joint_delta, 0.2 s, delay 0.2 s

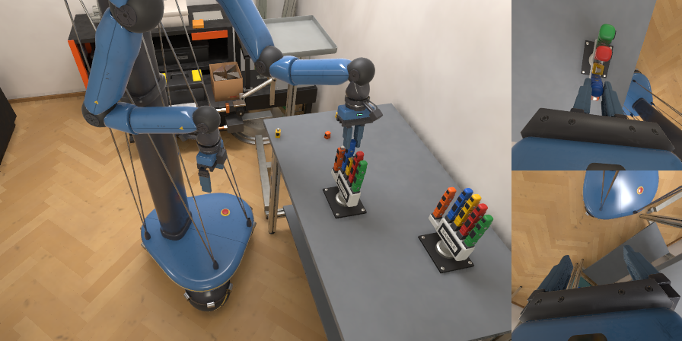R joints -5 -37 138 0 -100 4, 209 -206 939, 0 0 -100, 0 100 0, 94. L joints -22 33 78 8 -101 143, 602 -26 1030, 10 -18 -98, -87 -49 0, 22. Torso joints 789. Base. Camera 558 -914 1770, -20 67 -72, 96 29 1

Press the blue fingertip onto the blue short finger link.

R503503499500497497500 L499501482500513499478 B500500500
